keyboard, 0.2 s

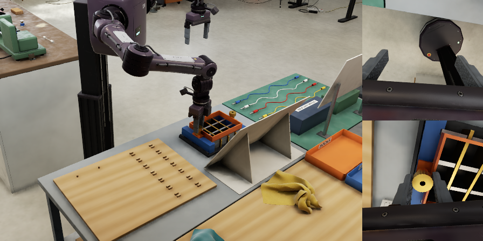R 114 869 1368, 0 100 0, 52 0 85, 31. L 97 584 1670, 0 100 1, -71 1 -70, 110. Base. Camera 962, 2 52 85, 100 -5 0

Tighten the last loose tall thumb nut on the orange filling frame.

R> e11 z11
